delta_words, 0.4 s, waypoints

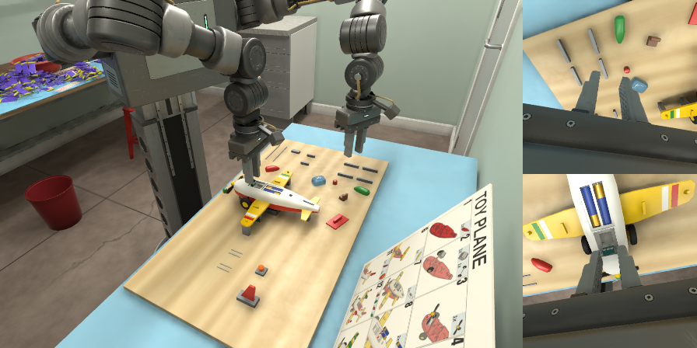R -43 464 673, 0 100 0, -50 0 -87, 22. L 224 448 751, -1 100 0, -86 -1 -51, 27. Camera 1364, -3 56 82, 100 4 0

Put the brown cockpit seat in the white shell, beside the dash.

R left 8 up 18 near 79 tipaway 0 open 5 L left 28 down 52 near 76 tipaway 0
